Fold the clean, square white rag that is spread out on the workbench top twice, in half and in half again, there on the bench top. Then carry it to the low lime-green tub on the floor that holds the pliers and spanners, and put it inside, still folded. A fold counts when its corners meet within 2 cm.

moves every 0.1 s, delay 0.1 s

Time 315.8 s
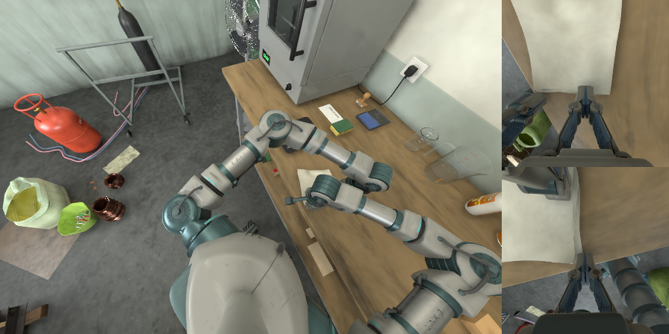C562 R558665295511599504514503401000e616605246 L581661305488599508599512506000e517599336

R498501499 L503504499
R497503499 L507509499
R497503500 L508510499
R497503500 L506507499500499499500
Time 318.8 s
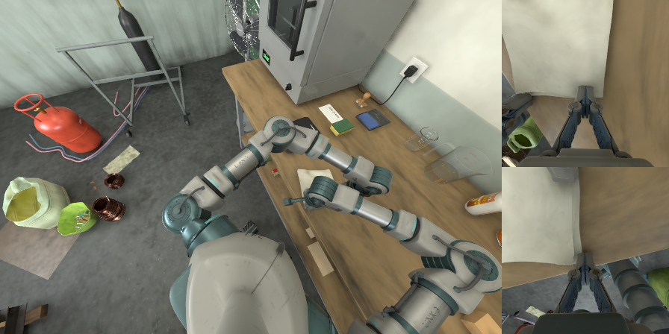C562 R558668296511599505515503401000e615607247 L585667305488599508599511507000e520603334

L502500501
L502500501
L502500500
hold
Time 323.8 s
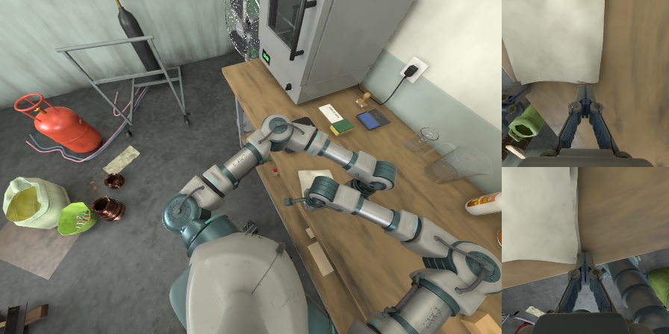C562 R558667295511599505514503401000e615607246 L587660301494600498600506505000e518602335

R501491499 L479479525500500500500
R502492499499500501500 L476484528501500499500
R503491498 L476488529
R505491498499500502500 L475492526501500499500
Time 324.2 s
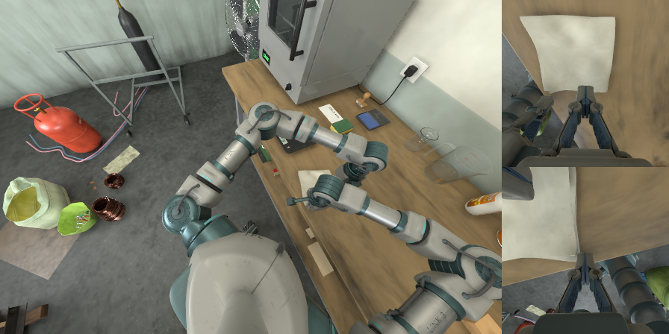C562 R559663294510599504514502401000e616605244 L579652312495600498600505505000e509597342

R506491497499499503500 L474495524501500498500
R508492496498500504500 L473498522501500498500
R508493495498500505500 L474501520501500498500
R508495496498500505500 L478501517501500498500
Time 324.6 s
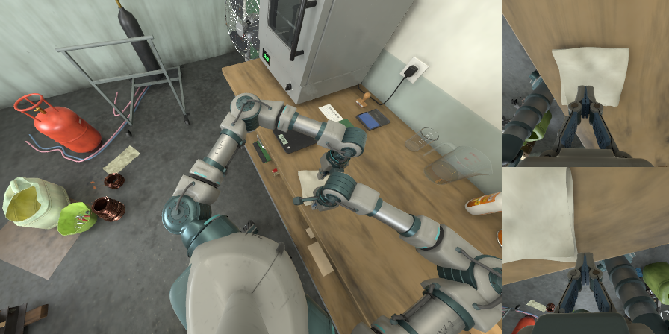C562 R563660293505600502515501401000e619604240 L568651322499600499600501505000e496596350

R506497496498500504500 L483500514
L490499507
R500498499
hold
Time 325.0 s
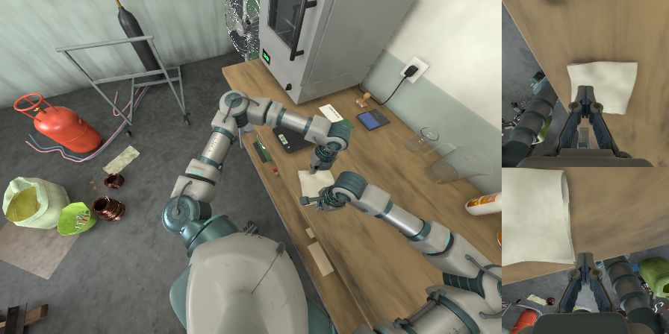C562 R565659292500600500515500401000e621605235 L562651327500600500600500505000e487597355

L500499499
hold
hold
hold
L500499499
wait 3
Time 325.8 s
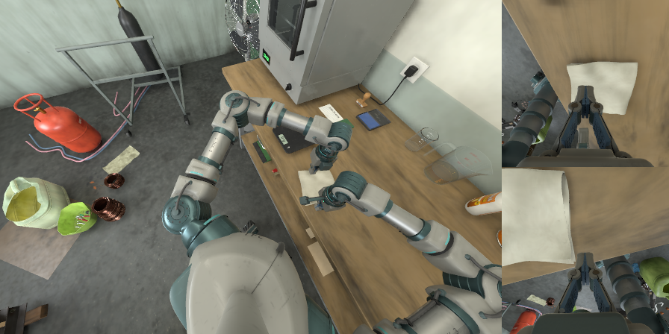C562 R565659292500600500515500401000e621605236 L562652327500600500600500505000e487597354

R500499499 L506499492
R501498500501500499500 L514499485500500502500
R501498501501500498500 L519500480499500503500
R501499501501500498500 L521502477499499503500
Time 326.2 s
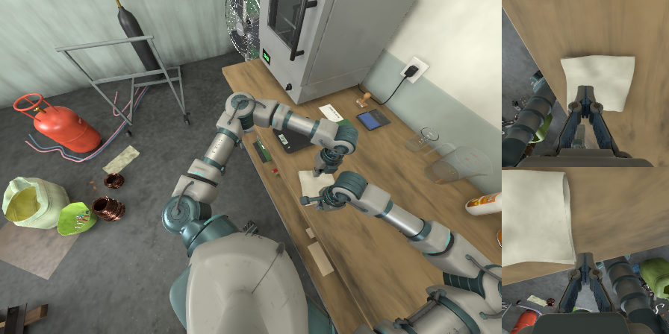C562 R566659292501600500515500401000e622605235 L567652323498600499600502505000e492597352

R500499501501500498500 L522503476499499503500
R500498501501500497500 L524503475498500503500
R500498504502500495500 L524502476498500503500
R500499507503500493500 L523503476499500503500
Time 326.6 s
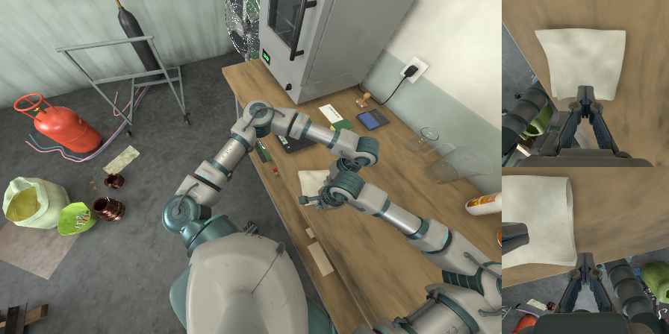C562 R566659293505600502515501401000e620604237 L577654313492600497600508506000e505598345

R501500510504501492500 L520509476498500502500
R501502513504500491500 L517515476497500501500
R501505516504500491500 L513519479498500501500
R501507516503500492500 L509520483498500501500
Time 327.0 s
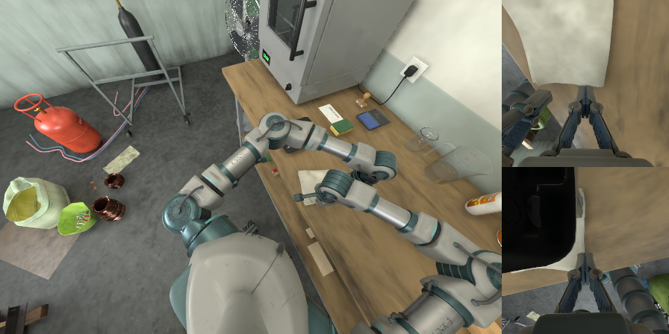C562 R566660299518598507515505401000e617602242 L586659303488599493599512505000e517601336

R500509511503500494500 L504517490
R500510506502500496500 L500512496
R499506502 L499505498
hold
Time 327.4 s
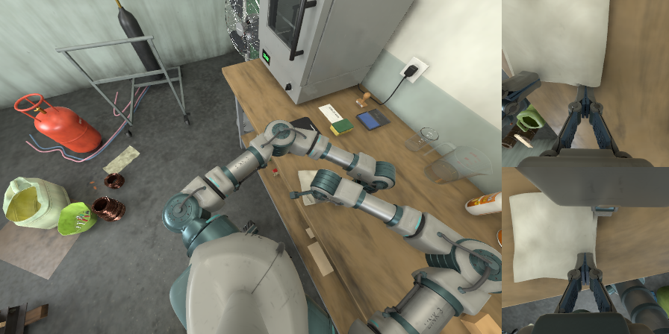C562 R567664303525596510515506401000e614603247 L588666299487599492599513505000e521606333

L498499500
hold
hold
L499499500
R499499500 L499500500
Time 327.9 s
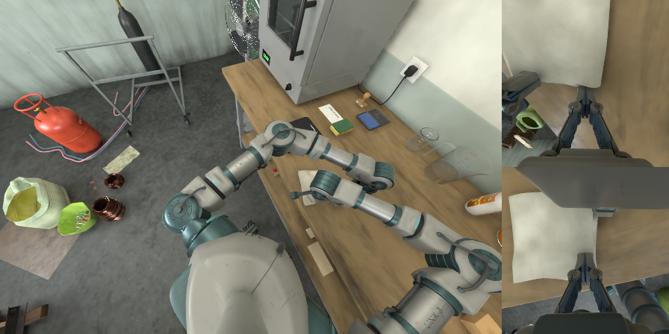C562 R567664303525596510515507401000e614603247 L588666299488599492599513505000e521607333

L498501499
L498501499
hold
L498500500
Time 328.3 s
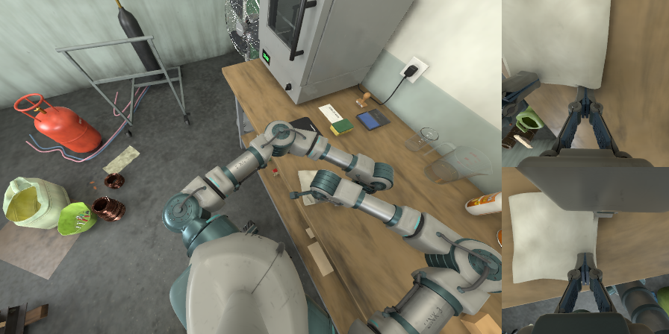C562 R567665303525596510515507401000e614603247 L588667299488599492599513505000e521607333

hold
hold
R495499499499500503500
R491500498497500508500 L499500500
R489501498496500510500
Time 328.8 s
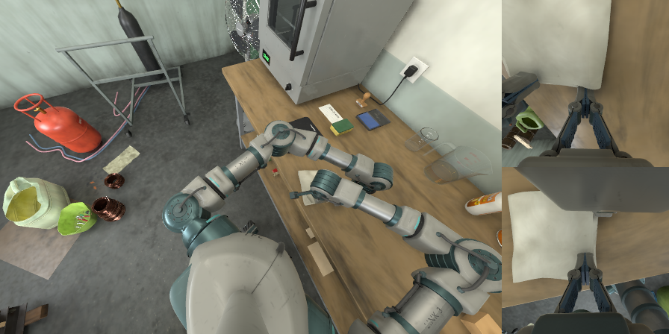C562 R567665303523597510515506401000e614604247 L588668299488599492599513505000e521607333

R489501498496500510500
R490501497496500510500 L498501500
R491501496496500509500
R494500498 L499500499
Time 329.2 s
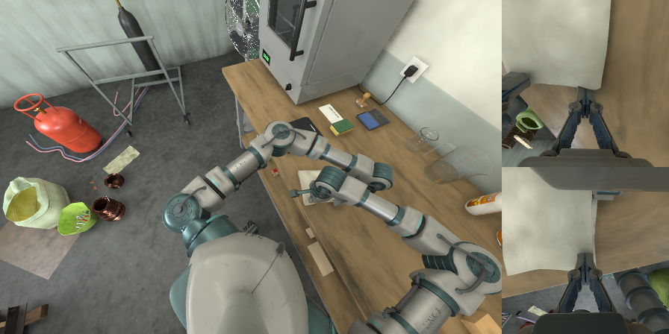C562 R562666302508600504514502401000e616608246 L588668299488599492599513505000e521607333

hold
hold
hold
R498500497499500501500
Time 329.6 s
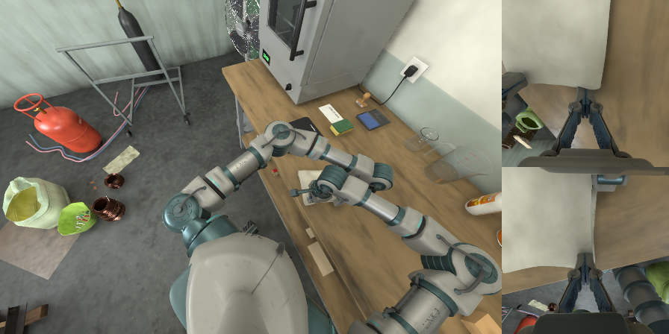C562 R561666301504600502514501401000e616609245 L588668299488599492599513505000e521607333

R498500495
R498499497500500501500
hold
hold
